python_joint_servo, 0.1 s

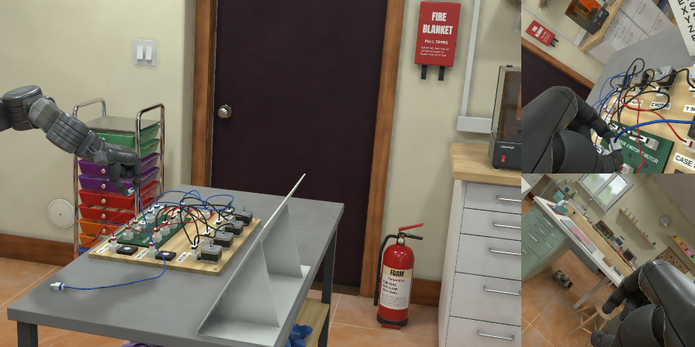R joints 143 69 -121 100 76 -37 25, 596 -354 1149, 55 0 -84, 81 25 53, 10, tips 15 29 124, 15 65 125, 6 43 74, -10 40 66, -21 39 59. L joints 116 37 -107 83 -128 104 -92, 605 358 1038, 0 37 -93, -57 -77 -30, 2, tips 15 -36 124, 15 -61 126, 7 -44 65, -10 -42 59, -22 -41 53. Torso joints 230. Base. Camera 1337 -1073 1498, -27 93 -25, 96 29 5
right.servo_j([2.494, 1.198, -2.107, 1.754, 1.333, -0.641, 0.437])
right.gripper.move(0.010)
right.move_thumb(0.015, 0.029, 0.124)
right.move_index(0.015, 0.065, 0.125)
right.move_middle(0.006, 0.043, 0.074)
right.move_ring(-0.010, 0.040, 0.066)
right.move_little(-0.021, 0.039, 0.059)
left.servo_j([2.028, 0.649, -1.864, 1.442, -2.228, 1.817, -1.610])
left.gripper.move(0.002)
left.move_thumb(0.015, -0.036, 0.124)
left.move_index(0.015, -0.061, 0.126)
left.move_middle(0.007, -0.044, 0.065)
left.move_ring(-0.010, -0.042, 0.059)
left.move_little(-0.022, -0.041, 0.053)
torso.move(0.230)
base.move(0.000, 0.000, 0.000)

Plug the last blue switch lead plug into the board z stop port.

right.servo_j([2.495, 1.197, -2.107, 1.754, 1.332, -0.642, 0.438])
right.move_index(0.015, 0.066, 0.125)
left.servo_j([2.018, 0.824, -1.815, 1.556, -2.280, 1.800, -1.363])
left.gripper.move(0.000)
left.move_thumb(0.016, -0.041, 0.122)
left.move_index(0.016, -0.055, 0.124)
left.move_middle(0.007, -0.044, 0.066)
left.move_ring(-0.010, -0.042, 0.058)
left.move_little(-0.021, -0.041, 0.053)
